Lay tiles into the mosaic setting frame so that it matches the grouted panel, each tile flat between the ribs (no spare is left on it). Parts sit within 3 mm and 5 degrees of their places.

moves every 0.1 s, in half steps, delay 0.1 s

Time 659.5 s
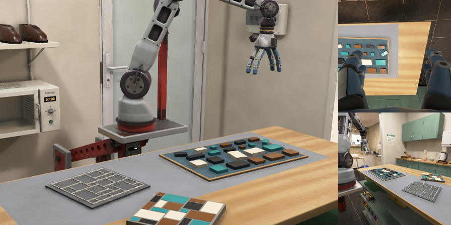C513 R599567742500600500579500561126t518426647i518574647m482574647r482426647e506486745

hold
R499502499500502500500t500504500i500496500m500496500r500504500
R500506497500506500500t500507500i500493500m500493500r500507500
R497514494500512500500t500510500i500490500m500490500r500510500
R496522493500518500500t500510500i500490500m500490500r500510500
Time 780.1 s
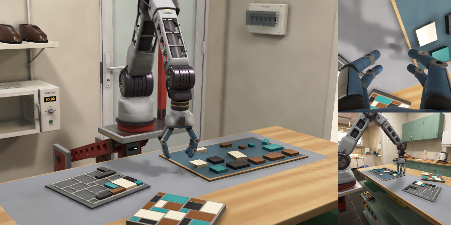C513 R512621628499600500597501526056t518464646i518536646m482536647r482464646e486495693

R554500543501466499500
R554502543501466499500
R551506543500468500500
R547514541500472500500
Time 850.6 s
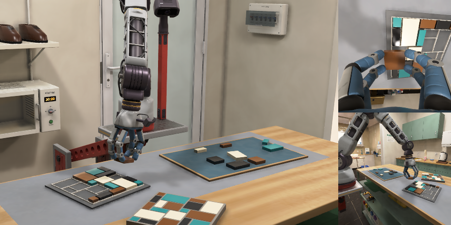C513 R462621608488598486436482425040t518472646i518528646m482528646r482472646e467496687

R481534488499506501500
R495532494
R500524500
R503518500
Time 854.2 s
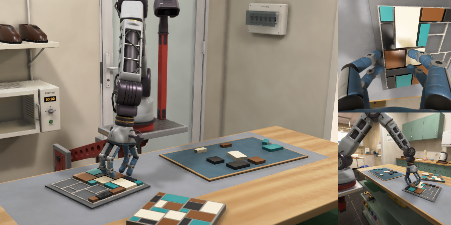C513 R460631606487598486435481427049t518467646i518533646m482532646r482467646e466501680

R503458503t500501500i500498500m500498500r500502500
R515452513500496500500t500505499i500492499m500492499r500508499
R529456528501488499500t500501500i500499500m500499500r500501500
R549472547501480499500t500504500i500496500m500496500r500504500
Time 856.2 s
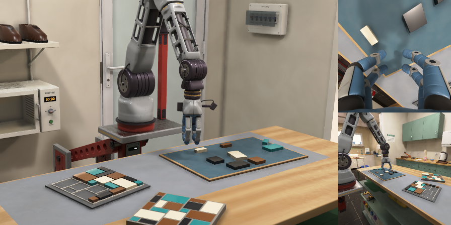C513 R523621665500600495513495401032t518476646i518524647m482523647r482476647e487485715

R574502567506470500500
R574502567504470502500
R574502567504472502500
R573502566504472499500
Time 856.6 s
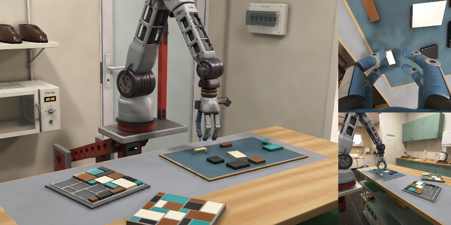C513 R538621680499600499534499406032t518476646i518524647m482523647r482476647e493485720

R570502566503472497500
R567508563501474499500
R561516556500476500500
R541534535501484499500
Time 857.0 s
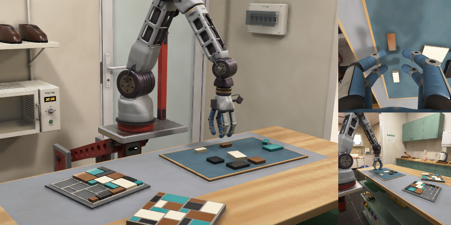C513 R555623695499600499554500416032t518476646i518524647m482523647r482476647e503487725

R518548516501492499500
R506550503
R501538501
R500524500
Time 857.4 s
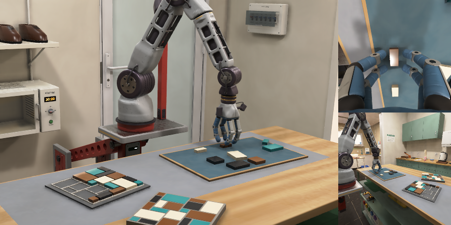C513 R557632697500600500557500418032t518476646i518524647m482523647r482476647e509491723

R499510501
R500504500
hold
hold
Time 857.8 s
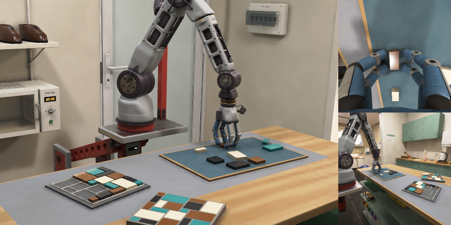C513 R557634697500600500557500418032t518476646i518524647m482523647r482476647e512492721

hold
Rt500503500i500496500m500496500r500504500
Rt500505500i500494500m500494500r500506500
hold
Rt500505500i500495500m500495500r500505500
Rt500502500i500497499m500497499r500503499
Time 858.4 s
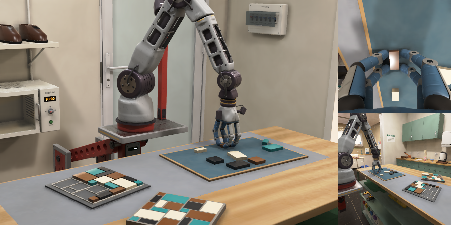C513 R557634697500600500557500418022t518481646i518519647m482518647r482481647e512492721

Rt500505498i500492497m500492497r500508497
Rt500508497i500487495m500487495r500513495
Rt500508497i500487495m500487495r500514495
Rr500513495
Ri500489496
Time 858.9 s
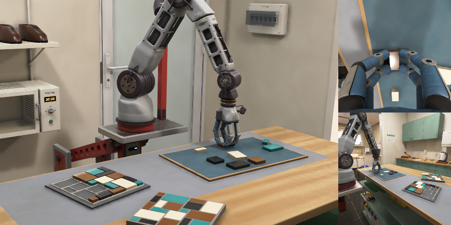C513 R557634697500600500557500418017t518483646i518516646m482516646r482484646e512492721

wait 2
R500490500
R500480500
R500466500
R499456499
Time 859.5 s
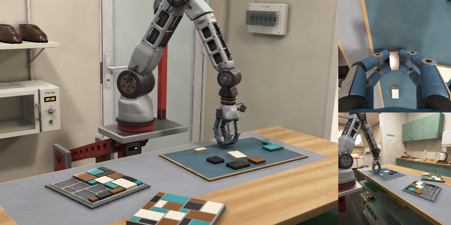C513 R557630697500600500557500418017t518483646i518516646m482516646r482484646e509490723

R483450485500504500500
R466456469500510500500
R442474450501518501500
R428492435501522501500
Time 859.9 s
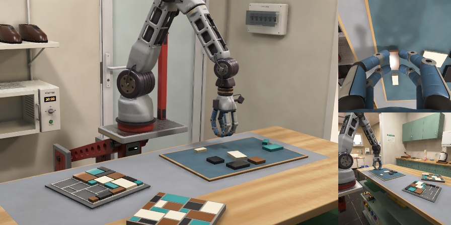C513 R550622691500600500551500414017t518483646i518515646m482516646r482484646e499486724

R422500428500524500500
R422498428499524501500
R420498427499522501500
R420498427499522501500
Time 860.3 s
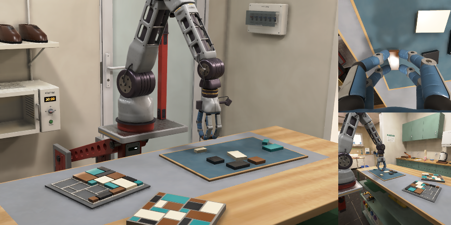C513 R536621678500600501537501407017t518483646i518515646m482516646r482484646e494486720

R419500428499524501500
R420500430499524501500
R422500428499524501500
R422498428499524501500
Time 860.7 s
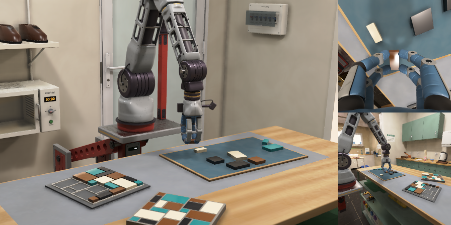C513 R517621661500600501518500402017t518483646i518515646m482516646r482484646e485486712

R419498428499524501500
R419498428499522501500
R419500428499522501500
R420500427499524501500
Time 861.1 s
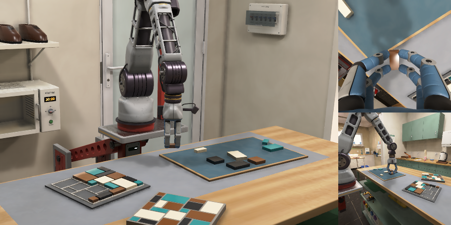C513 R501621647501600500503500400016t518483646i518515646m482516646r482484646e480487706

R420500427499524501500
R420500427499524501500
R420500430501524501500
R420500430501524501500
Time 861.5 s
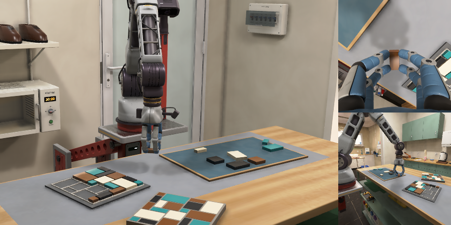C513 R482621630501600501483501401016t518483646i518515646m482516646r482484646e472491695

R422498428499522501500
R420498427499522501500
R422500428499524501500
R422502428499524501500
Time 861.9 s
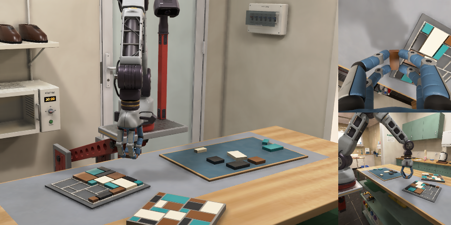C513 R465621614500600501466501406016t518483646i518515646m482516646r482484646e465497686

R423500430499524501500
R422500428500524500500
R420498430500524500500
R420500430499524501500
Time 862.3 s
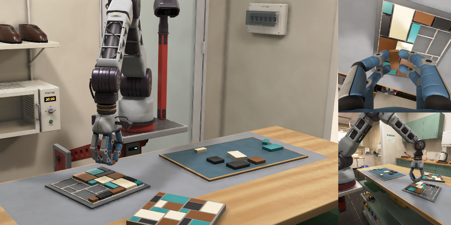C513 R451621601501600501452501412016t518483646i518515646m482516646r482484646e459503678

R420500430499522501500
R423502430499522501500
R430504437499520501500
R442512447499518501500
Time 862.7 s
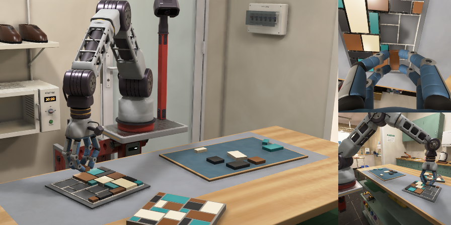C513 R434621586500600500438501422016t518483646i518515646m482516646r482484646e450513669

R463528466500512500500
R485538484
R496534496
R500524500
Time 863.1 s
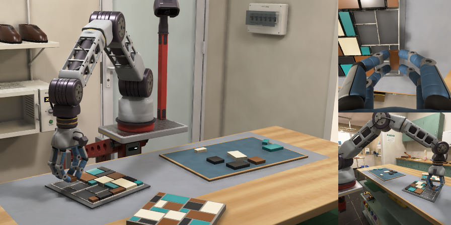C513 R427627580500600501433501426016t518483646i518515646m482516646r482484646e446523662

R501518501
R501516501t500508497r500512496
R500516500
R500514500
